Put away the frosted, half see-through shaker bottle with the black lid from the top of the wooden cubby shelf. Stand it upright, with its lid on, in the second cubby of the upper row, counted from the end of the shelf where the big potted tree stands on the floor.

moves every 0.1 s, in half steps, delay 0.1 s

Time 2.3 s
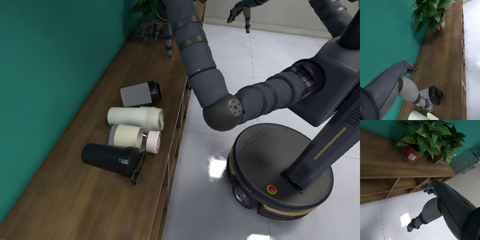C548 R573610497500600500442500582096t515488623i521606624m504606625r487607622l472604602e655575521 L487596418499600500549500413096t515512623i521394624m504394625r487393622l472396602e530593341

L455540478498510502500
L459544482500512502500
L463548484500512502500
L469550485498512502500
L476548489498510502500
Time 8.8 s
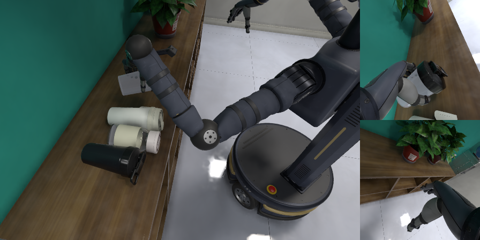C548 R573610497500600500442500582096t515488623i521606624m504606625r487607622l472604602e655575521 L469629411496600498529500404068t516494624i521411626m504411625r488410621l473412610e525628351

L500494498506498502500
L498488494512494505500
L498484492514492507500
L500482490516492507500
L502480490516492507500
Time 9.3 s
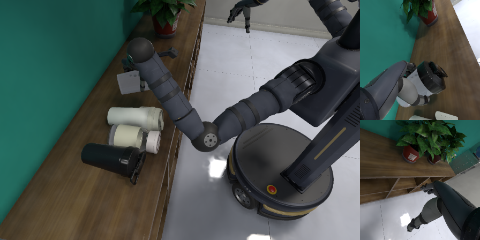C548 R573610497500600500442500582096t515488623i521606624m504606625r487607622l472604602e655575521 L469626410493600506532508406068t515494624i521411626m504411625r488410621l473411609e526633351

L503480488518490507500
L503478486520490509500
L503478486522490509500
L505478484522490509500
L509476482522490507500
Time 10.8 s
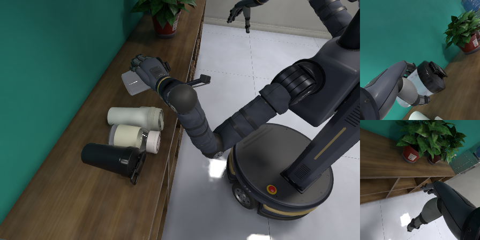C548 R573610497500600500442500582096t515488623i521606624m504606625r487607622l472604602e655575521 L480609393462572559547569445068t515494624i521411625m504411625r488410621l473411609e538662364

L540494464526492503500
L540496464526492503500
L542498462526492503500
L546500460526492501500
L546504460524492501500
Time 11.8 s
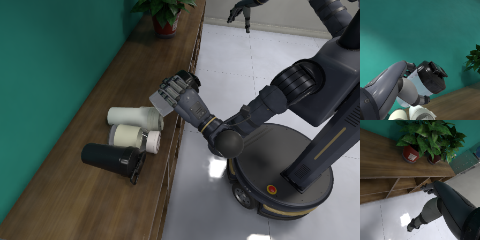C548 R573610498500600500442500582096t515488623i521606624m504606625r487607622l472604602e655575521 L503608373448536578549587493068t515494624i521411625m504411625r488410621l473411609e550676378

L541528470522494493500
L541532474522494493500t502466495
L539536478520494491500
L537540480521494489500
L535544484521494489500e549522526
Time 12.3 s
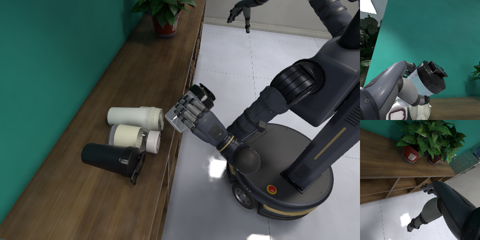C548 R573610497500600500442500582096t515488623i521606624m504606625r487607622l472604602e655575521 L514616366445522581554583515068t515494624i521411625m504411625r488410621l473411609e560682384

L531546487521496489500e551520530
L527550489519496487500e542514534
L522554491519494485500
L518558495519494485500
L516562499519496483500
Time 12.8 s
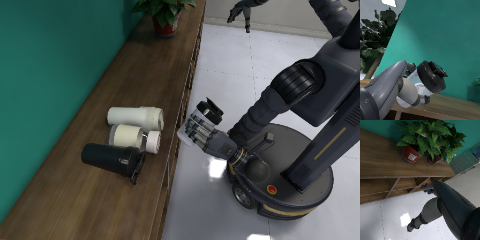C548 R573610497500600500442500582096t515488623i521606624m504606625r487607622l472604602e655575521 L522629362442513581562571533068t516494624i521411625m504411625r488410621l473411609e572687394

L510566502517496483500
L506568504517496483500e526498549
L502572508517496481500e499488554
L499574512515496481500e477480557
L497574516515496481500e465476556
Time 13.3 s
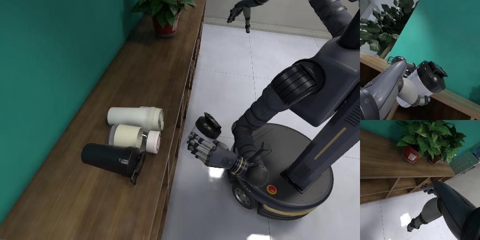C548 R573610497500600500442500582096t515488623i521606624m504606625r487607622l472604602e655575521 L525648363440509580570553547068t516494624i521411625m504411625r488410621l473411609e580687407

L495574518515496479500e462474550
L491574520515496479500e470474545
L489572522515496481500e474474541
L485572523513496481500e476476537
L483572523513496481500e478476533
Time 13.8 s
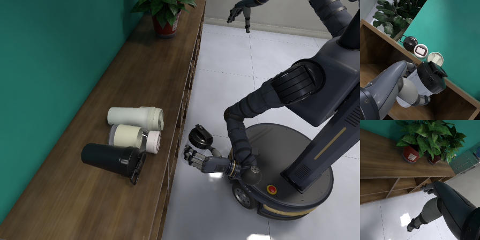C548 R573610497500600500442500582096t515488623i521606624m504606625r487607622l472604602e655575521 L523668368438508578576531557068t516494624i521411625m504411625r488410621l473411609e571679421

L481568523513496481500e481476529
L481564525511496480500e483478527
L479560525509496482500e483478525
L479558525509496484500e487482521
L481554523509496484500e485482517
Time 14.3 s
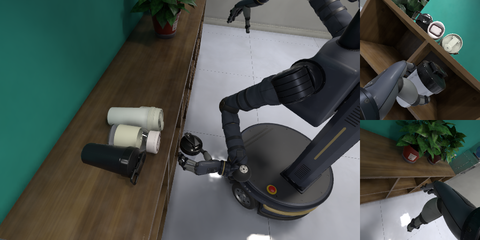C548 R573610498500600500442500582096t515488623i521606624m504606625r487607622l472604602e655575521 L517687374437509577577511563068t516494624i521411625m504411625r488410621l473411609e565673429

L483546519509496486500e489486512
L490526510
L498508502
L502500500500500498500
hold
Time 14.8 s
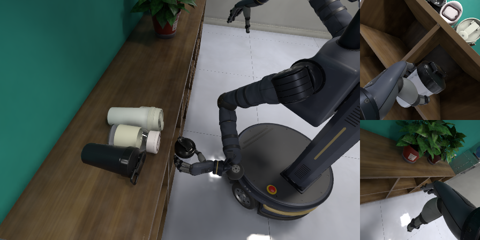C548 R573610497500600500442500582096t515488623i521606624m504606625r487607622l472604602e655575521 L514697378436510576576500565068t516494624i521411625m504411625r488410621l473411609e564670431

L500498500
hold
hold
L494500504
L488502509
L477502517
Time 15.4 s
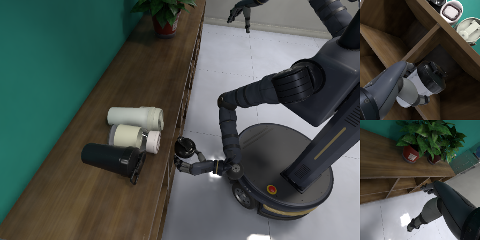C548 R573610497500600500442500582096t515488623i521606624m504606625r487607622l472604602e655575521 L513697379436511576576500565068t516494624i521411625m504411625r488410621l473411609e564670432

L467502522
L459502528
L452504532e483476519
L446504538e481472521
L444504539e483470521
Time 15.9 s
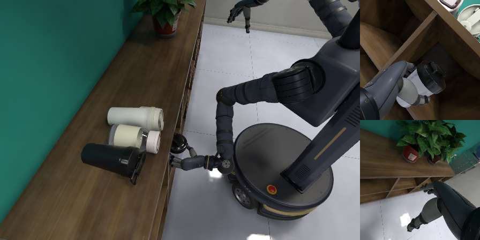C548 R573610497500600500442500582096t515488623i521606624m504606625r487607622l472604602e655575521 L504698385436511576576499565068t516494624i521411625m504411625r488410621l473411609e561666436

L444502541e485472519
L444502537e487474515
L446502536e487478511
L450504534e487480511
L457506530e490484508
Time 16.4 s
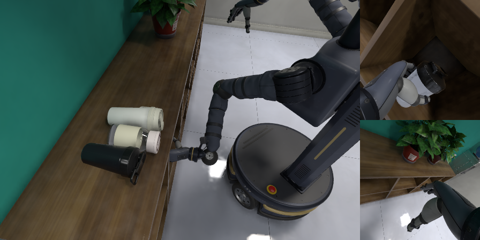C548 R573610497500600500442500582096t515488623i521606624m504606625r487607622l472604602e655575521 L488699396436510576576500564068t516494624i521411625m504411625r488410621l473411609e557659440

L463506526e492486506
L469506521
L475506517
L483508513
L488510509
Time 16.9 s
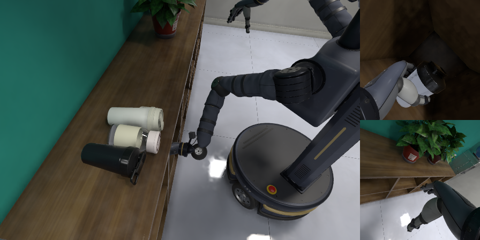C548 R573610497500600500442500582096t515488623i521606624m504606625r487607622l472604602e655575521 L478701403436511576576500565068t516494624i521411625m504411625r488410621l473411609e555656442

L492510506
L496508502
hold
L500502500
hold
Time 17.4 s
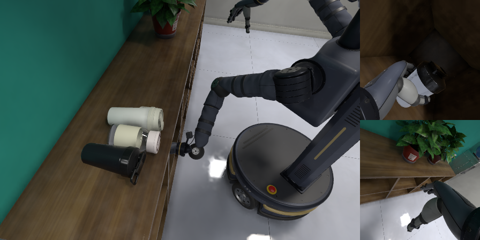C548 R573610497500600500442500582096t515488623i521606624m504606625r487607622l472604602e655575521 L476703404436511576576500565068t516494624i521411625m504411625r488410621l473411609e555656441

hold
hold
L502500498
L502502498
L500504498
L500504500
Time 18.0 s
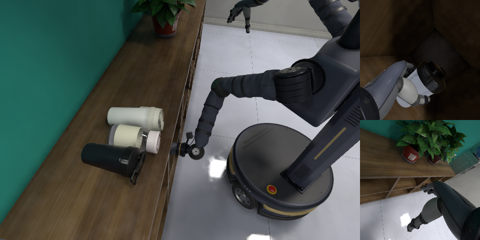C548 R573610497500600500442500582096t515488623i521606624m504606625r487607622l472604602e655575521 L477704404436511576576500565068t516494624i521411625m504411625r488410621l473411609e555657441

L500502500
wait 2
Lt500483499i500509500m500505499r500503500
Lt499500500i500501500m500501500r500500501
Lt500501500i500499500m500499500r500498500l500499500
Lt500502500i500497500m500497500r500497500l500497499
Lt500502500i500496500m500496500r500496500l500496498
Lt500508500i500492500m500492500r500493500l499492497
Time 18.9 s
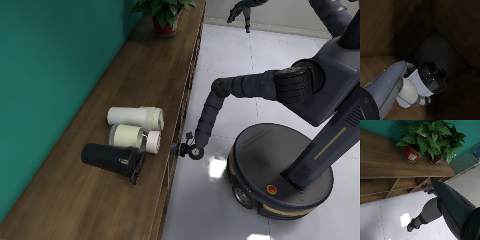C548 R573610497500600500442500582096t515488623i521606624m504606625r487607622l472604602e655575521 L476704404436511576576500565073t516497624i521409625m504409625r488408622l473411609e555657440

L500500500t499515499i500487499m500486500r500488500l500490496
hold
Lr500493500l500493496
Ll499494497
hold
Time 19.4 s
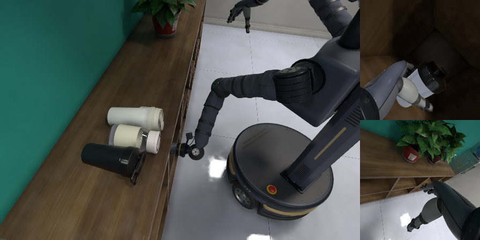C548 R573610497500600500442500582096t515488623i521606624m504606625r487607622l472604602e655575521 L476705404436511576576500565096t515512623i521395624m504394625r488394622l473401605e555657440

hold
hold
hold
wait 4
L504500496
L508500492
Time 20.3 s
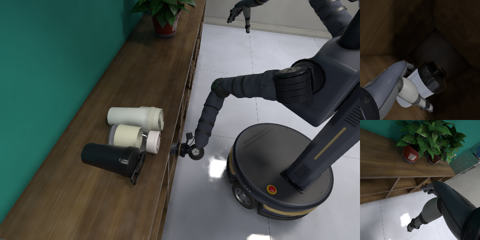C548 R573610497500600500442500582096t515488623i521606624m504606625r487607622l472604602e655575521 L477705404436511576576500565096t515513623i521395624m504394625r488393622l472396602e555657440

L515498485
L521496479e498504494
L527496475
L531494471
L540494468
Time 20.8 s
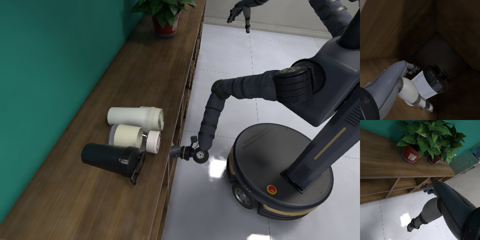C548 R573610497500600500442500582096t515488623i521606624m504606625r487607622l472604602e655575521 L482704399436511576576500565096t515513623i521395624m504394625r488393622l472396602e555658439

L546496466
L552496466e510518490
L556494467e510518490
L560494467e515520489
L564496467e519524485
